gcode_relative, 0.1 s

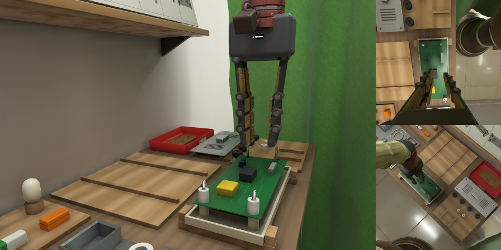R 516 -153 941, 0 1 -100, -79 62 1, 27. Camera 705 248 1056, -16 -96 -22, -98 18 -3

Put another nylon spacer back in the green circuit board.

G91 G1 X-11.7 Y-20.7 Z0.1
